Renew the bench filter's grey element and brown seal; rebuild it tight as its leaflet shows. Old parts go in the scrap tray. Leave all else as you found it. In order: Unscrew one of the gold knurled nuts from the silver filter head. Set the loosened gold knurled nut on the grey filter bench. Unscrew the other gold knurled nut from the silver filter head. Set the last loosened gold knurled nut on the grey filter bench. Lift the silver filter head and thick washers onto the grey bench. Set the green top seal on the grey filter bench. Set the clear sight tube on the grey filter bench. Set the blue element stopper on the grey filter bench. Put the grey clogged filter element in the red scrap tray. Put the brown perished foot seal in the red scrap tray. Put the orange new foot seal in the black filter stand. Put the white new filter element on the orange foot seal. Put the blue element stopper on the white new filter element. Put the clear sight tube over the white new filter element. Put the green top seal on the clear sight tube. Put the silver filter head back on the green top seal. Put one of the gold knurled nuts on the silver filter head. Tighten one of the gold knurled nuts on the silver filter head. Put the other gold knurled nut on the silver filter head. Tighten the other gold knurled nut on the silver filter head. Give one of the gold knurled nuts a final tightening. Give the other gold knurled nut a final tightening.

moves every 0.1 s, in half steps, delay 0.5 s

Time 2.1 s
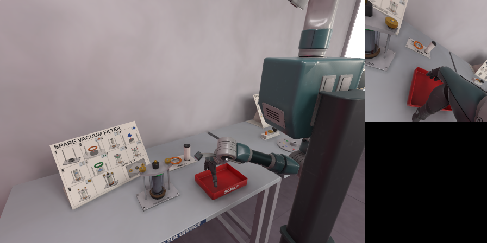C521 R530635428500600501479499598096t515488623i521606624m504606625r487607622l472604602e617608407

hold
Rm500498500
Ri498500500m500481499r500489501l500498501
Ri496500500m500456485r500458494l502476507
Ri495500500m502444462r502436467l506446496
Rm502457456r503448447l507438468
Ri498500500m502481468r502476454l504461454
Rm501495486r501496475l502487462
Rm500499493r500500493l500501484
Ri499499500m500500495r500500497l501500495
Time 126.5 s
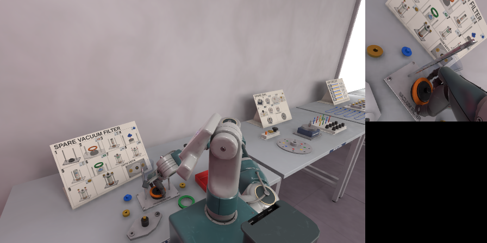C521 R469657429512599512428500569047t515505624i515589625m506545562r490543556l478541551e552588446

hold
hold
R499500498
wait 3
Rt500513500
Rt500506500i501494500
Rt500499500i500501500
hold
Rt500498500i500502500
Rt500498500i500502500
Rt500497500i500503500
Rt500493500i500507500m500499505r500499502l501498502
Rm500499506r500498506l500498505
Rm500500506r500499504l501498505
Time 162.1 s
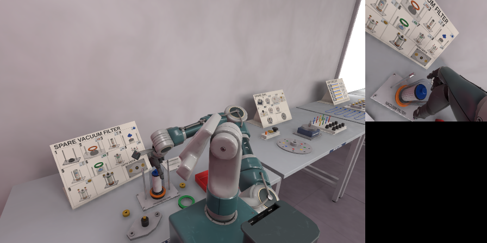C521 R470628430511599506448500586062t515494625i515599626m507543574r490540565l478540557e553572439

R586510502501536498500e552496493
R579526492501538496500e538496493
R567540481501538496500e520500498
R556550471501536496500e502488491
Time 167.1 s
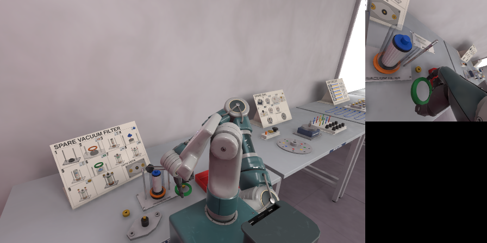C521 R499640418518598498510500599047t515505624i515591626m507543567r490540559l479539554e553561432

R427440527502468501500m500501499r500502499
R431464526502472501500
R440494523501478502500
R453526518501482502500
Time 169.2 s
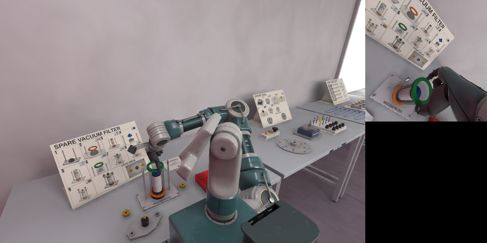C521 R469621429515599508449501586048t516505624i515591626m507545563r490543556l478541551e552564434

R499502498
hold
hold
Rt500506500i500495500
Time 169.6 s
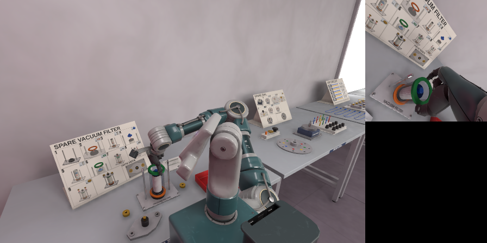C521 R470625430515598509449500586048t516505624i515591626m507545563r490543556l478541551e552565435

Rt501500500i500500501
Rt500499500i500501500
Rt500498500i500501500
Rt500498500i500502500
Rt500497500i500503500
Rt500492500i500506500m500499504r500498504l500500502
Ri500504500m500498507l500499503
Rm500499508r500498507l501498506
Rm500500507r500500504l500499504
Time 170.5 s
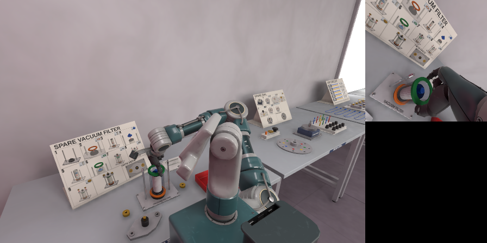C521 R470626430515598509449500586051t516503624i515593625m507545563r490543556l478541551e552565435

R499490496m500500505r500500504l500500502
R499476496l500500502
R502464485r500500502
R505462465r500500502
R506470440l501500502e491472477
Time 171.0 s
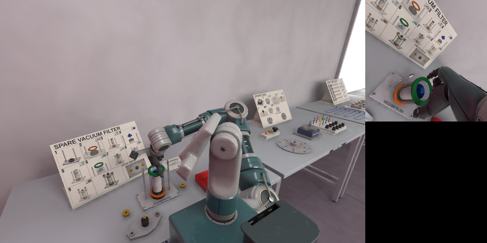C521 R470626430515598509449500586061t516495624i515599626m507543569r490541560l478540554e552565435

R507482415r500499501e479466471
R502498399500498500500e466470470
R491518396496494501500e455480475
R481542406493486506500
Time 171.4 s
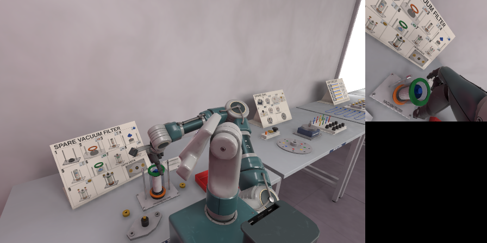C521 R470621429515598509449500586061t515495624i515598626m507543574r490541564l478539558e553564434

R474560418491480511500
R471572429489476513500
R470580440489476513500
R477578455489480512500
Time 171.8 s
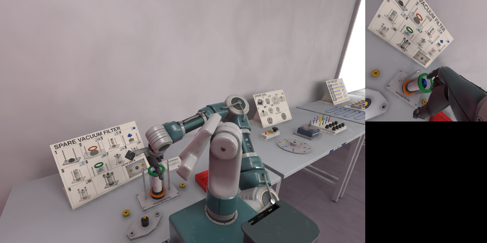C521 R471617413514598509448499585061t515495624i515598626m507543574r490540566l479539559e548557428

R488572472492484509500
R496558485495490505500e481528514
R498540492
R499522496
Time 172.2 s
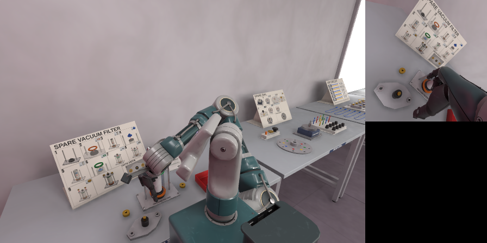C521 R466629395507600506437500578061t516495624i515598626m507543574r490540566l479539559e538559427

R499510498
R499504498
hold
hold
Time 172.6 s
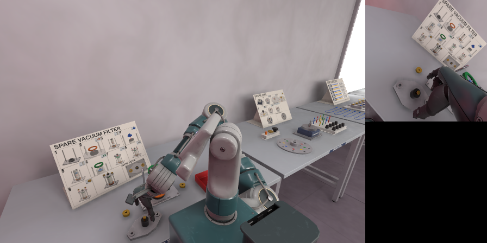C521 R462644389500600500428500570061t516495624i515598626m507543574r490540566l479539559e530567430

hold
R499512498t499506500i500495500
R500526500t499511500i500490500
R500532500t500504501i500498501
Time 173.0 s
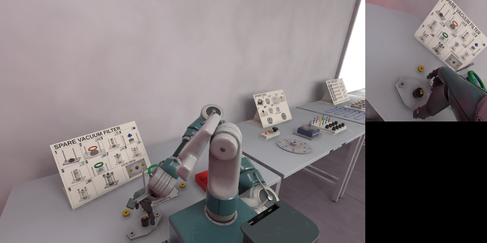C521 R462648388500600500428500570061t516495624i515598626m507543574r490540566l479539559e529568431

R499528498t500508501i500494501m500500498r500500498l500500498
R499522496t500503500i500499499m500500501r499500500l500499500
R499518498t500501499i500494498r500500501
R499510498t500499499i500503499l500500501
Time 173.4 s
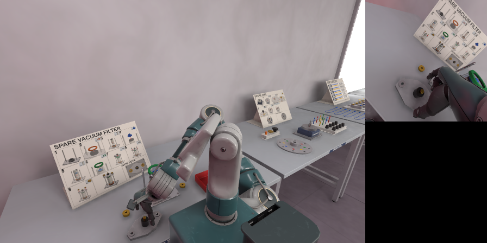C521 R462649389500600500428500570056t515498625i515595626m507543574r490540566l479539559e528569431

R501504498i500501500
Rt500506500i500495500m500500499r500500499
R499500498t500502500i500498500r499500500
Rt500503500i500499500
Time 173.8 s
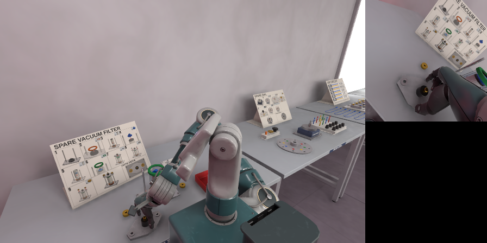C521 R462655389500600500428500570045t515506625i515589626m507543574r490540565l479539559e525572432

Rt500498500i500501500
Rm500500501
hold
Rt500502500i500498500
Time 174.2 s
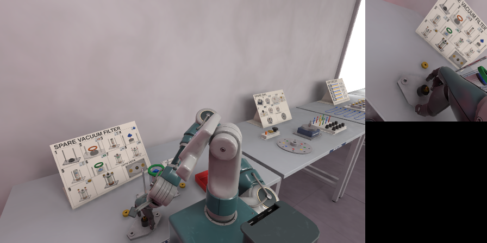C521 R462656389500600500428500570043t515507624i515587626m507543574r490540566l479539559e525573432

Rt500504500i500496500
Ri500496500
Rt500504500i500496500
Rt500504500i500495500
Ri500495500
Rt500503500i500495500
Rt500503500i500495500
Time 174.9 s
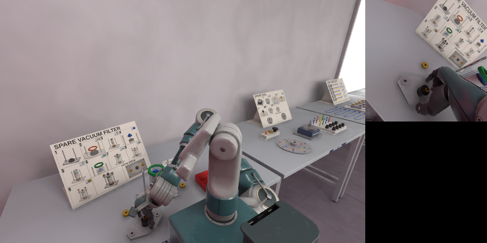C521 R462656389500600500428500570040t515509625i515584626m507543575r490540566l479539559e525573432

Rt500504500i500495500
Rt500504500i500495500
Rt500504500i500494500
Rt500504500i500494500
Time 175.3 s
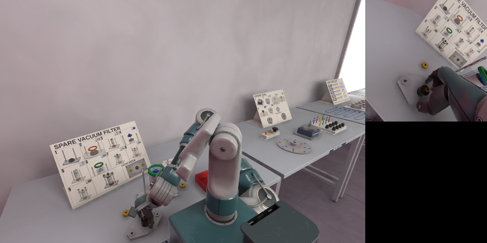C521 R462656389500600500428500570033t515513624i515579626m507543575r490540566l479539559e525573432

Rt500504500i500494500
Rt500505500i500494500
Rt500505500i500499500
Rt500505500
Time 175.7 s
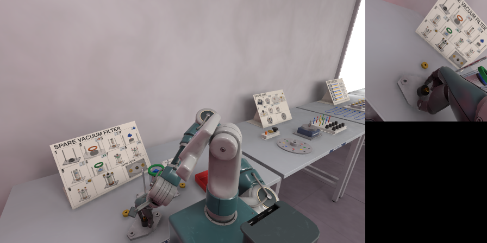C521 R462656389500600500428500570026t515517624i515573626m507543575r490540566l479539559e525573432

Rt500505500
Rt500505500
Rt500501499i500497499
Rt500508498i501490498m500500498r501500499l500500499
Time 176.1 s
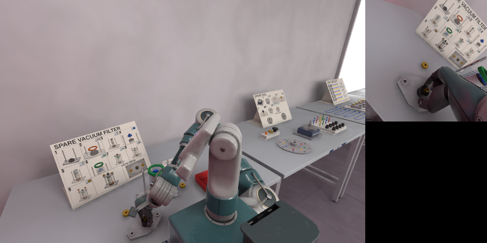C521 R462656389500600500428500570019t515522625i515568626m507543575r490540566l479539559e525573432

Rt501514496i502484496m500500497r501500497l501500497
Rt501517496i502483495
R499496496t502517495i503483495m500500497r500500497
R501482496t502518495m500500497r500500497l501500498
R500464500i503483495m500500497l500500498e522478498
R505440509t502518495i502481494m500500497r500500497l500500498e544468500
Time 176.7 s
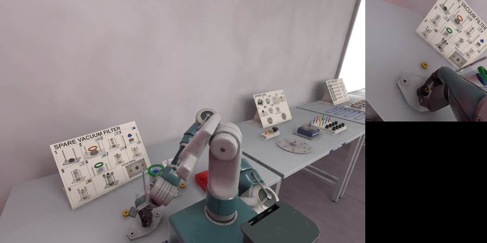C521 R462656389500600500428500570014t515526624i515567625m507543574r490540566l478539559e525573432

R511422518500502500500m500500497r500500497l500500498e561464503
R519410530500506500500m500500497l500501498e574466504
R523408537500512500500i503482494m500500497r499501497l500501498e580468502
R524406541500516500500e577472499
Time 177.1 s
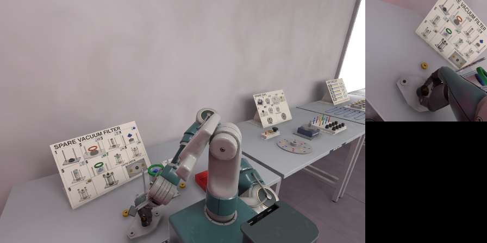C521 R462654389500600500428500570013t515527624i516566626m507544570r491540562l479539556e525572432

R524406539500518500500m500500497l500501498e569474493
R521406544500520500500e562478491
R514412550500520500500m500501498r500502499l500501499e554484491
R506422565500518500500
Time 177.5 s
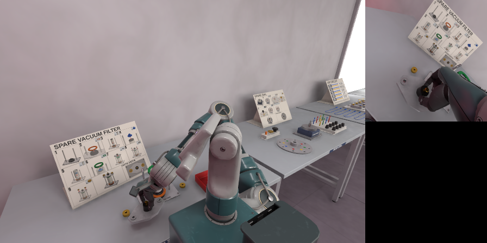C521 R465638394500600500430500572013t515527624i515566625m507544566r491540559l479540553e537565432

R499436577500514500500
R495454585502510499500
R492472581
R492492565
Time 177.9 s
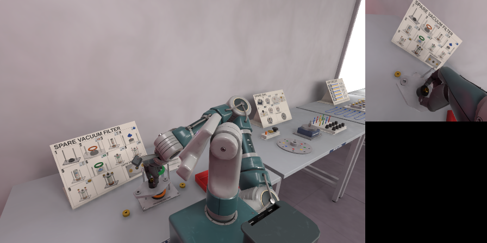C521 R470618403499600499441500581013t515527624i516566625m507544563r490541557l478541551e552560431

R494508543
R496516522e504510507
R497516505e503504503
R499510496
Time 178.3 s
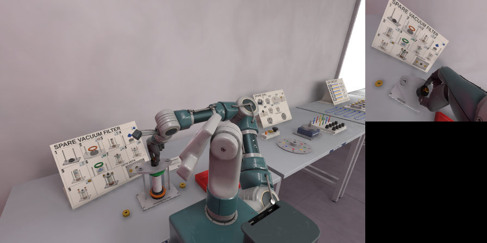C521 R471606420500600499449500586013t515527624i516566625m507545563r490542556l478542551e560560431

hold
R499500498
hold
hold
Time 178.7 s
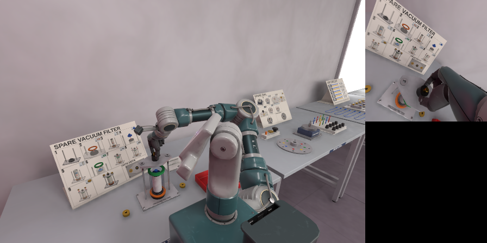C521 R470608429500600500449500586013t515527624i516566625m507545563r490542556l478542551e562564434

hold
hold
hold
R500498494
hold
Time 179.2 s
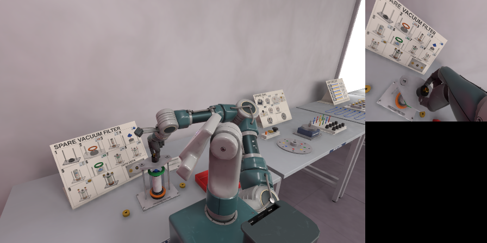C521 R469609429500600500449500586013t515527624i516566625m507545563r490542556l478542551e562564434

R499496496
hold
hold
R500502500500502500500
R501506502
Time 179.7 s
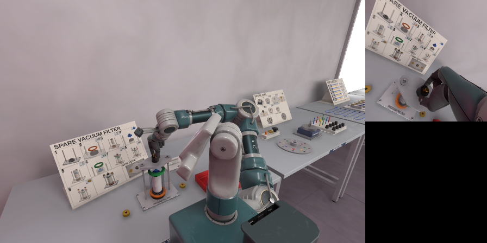C521 R470610429500600500449500586013t515527624i516566625m507545563r490542556l478542551e562564434

R500508500498502501500
R499506498
R499506496
R499506496
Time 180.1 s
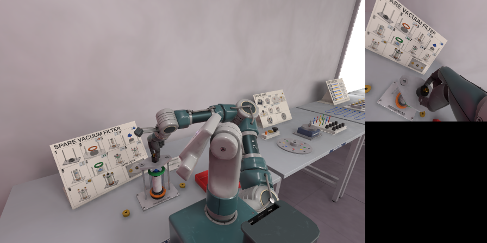C521 R469609429500600500449500586013t515527624i516566625m507545563r490542556l478542551e562564434

R499506496
R499506498
hold
hold
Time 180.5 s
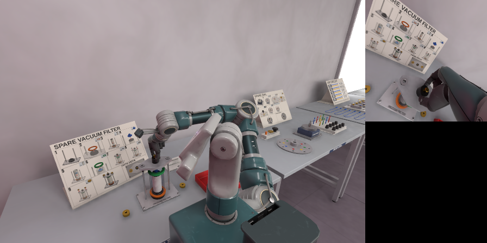C521 R470611430499600499450501587013t515527624i516566625m507545563r490542556l478542551e562565435

hold
R499500496
R499504496
R499508496
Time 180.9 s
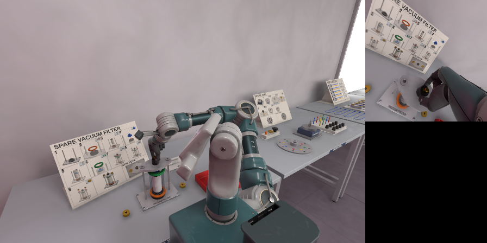C521 R470613430499600499450501587013t515527624i516566625m507545563r490542556l478542551e562566435

R501508496
R501508498
R499508498
R499508498
R499508496
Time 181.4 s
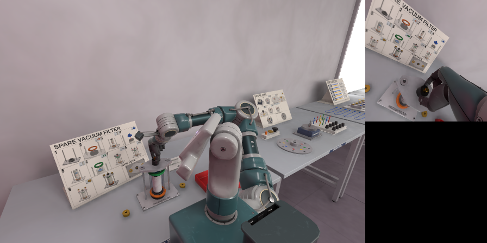C521 R470614430499600499450501587013t515527624i516566625m507545563r490542556l478542551e562566436

R499508496
R499508496
R499506496
Rt503519494
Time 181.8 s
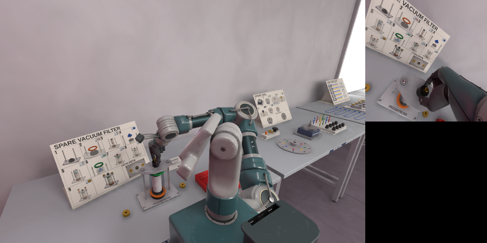C521 R470616430499600499450501587013t515527624i516566625m507545563r490542556l478542551e561567436

hold
hold
R499502498t501510498i501491498
Rt499500500i500499500
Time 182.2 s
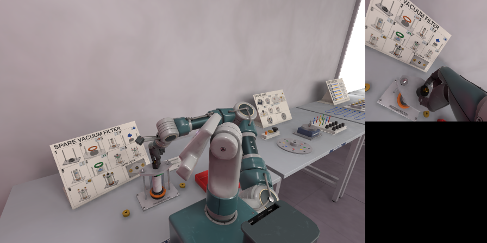C521 R470618430499600499450501587013t515527624i516566625m507545563r490542556l478542551e561568437

Rt500499500i500501500
Rt500498500i500502500
Rt500498500i500502500
Rt500498500i500503500
Rt500493500i500508500m500499504r500499502l500500502
Rm500498507r500498506l500499503
Rm499499509l501498506
Rr500499503
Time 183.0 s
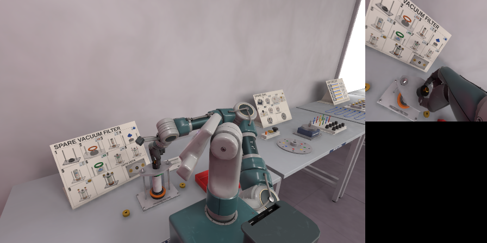C521 R470619430499600499450501587016t515525624i516568626m507545563r490542556l478542551e561568437

Rm500501505r500500502l500500503
Rr500500502l500500502
R499490496m500500502l500500502
R499476498r500500502l501499502
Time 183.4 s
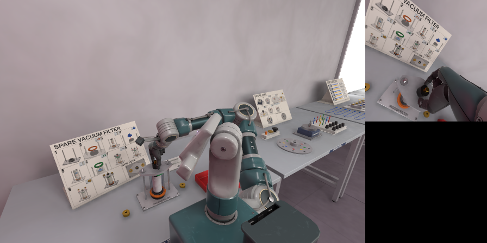C521 R470619430499600499450501587025t515519624i516574626m507543566r490541558l478541553e561568437

R509468504r500500502e519488493
R527470513r500500502
R549480527
R572498540
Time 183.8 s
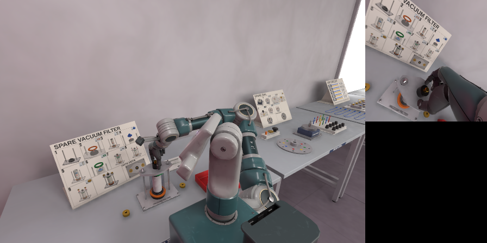C521 R470619430499600499450501587028t515517624i516576626m506544573r490540563l478540557e561568437

R582522545
R579548542502498499500
R566572533e575554501
R550588521501498498500
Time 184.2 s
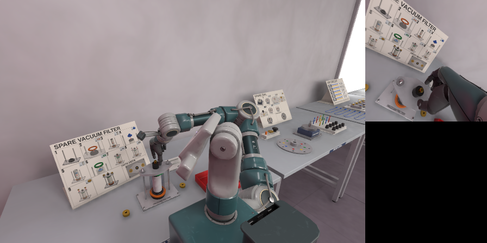C521 R472613431499600499450500587028t515517624i516576626m506543574r490540565l479539559e565566436

R536598510
R526604503
R518596499e517544508
R509582495e509532508
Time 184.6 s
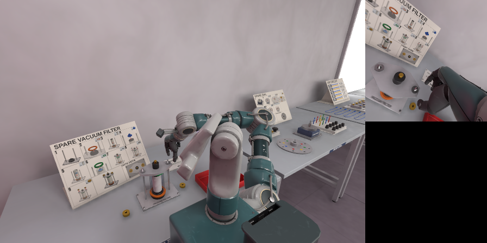C521 R488618441499600499449500586028t515517624i516576626m506543574r490540566l479539559e583575437

R503562495
R501542496
R501524498
R499510498
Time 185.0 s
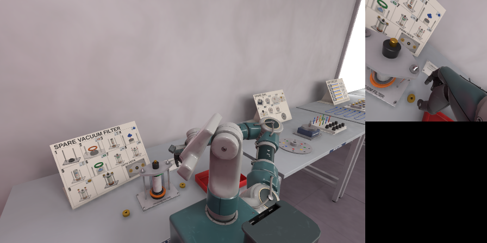C521 R497638444500600500449500586028t515517624i516576626m506543574r490540566l479539559e592587438

R499504498
hold
hold
hold
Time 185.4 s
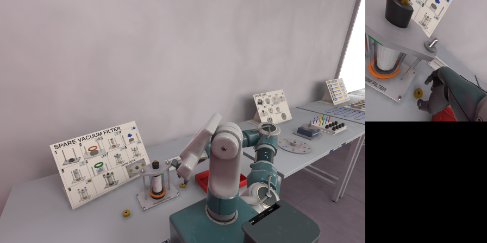C521 R499652444500600500449500586028t515517624i516576626m506543574r490540566l479539559e592592440

R498512499
R498524499
R499526498
R499520496
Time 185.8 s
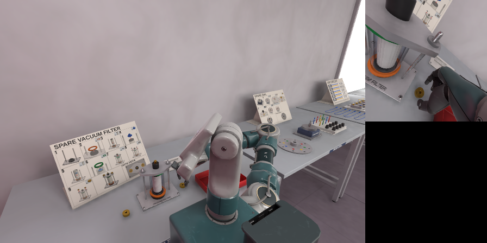C521 R499654444500600500449500586028t515517624i516576626m506543574r490540566l479539559e592593440

R499512496
R499506496
hold
hold
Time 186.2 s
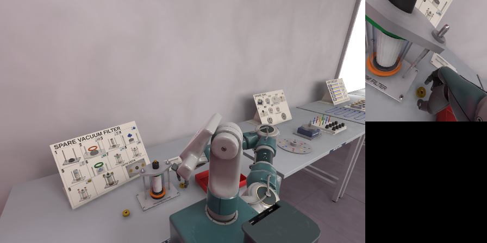C521 R498657444500600500449500586028t515517624i516576626m506543574r490540566l479539559e592594441

hold
Rt500505500i500495500
hold
Rt500505500i500495500
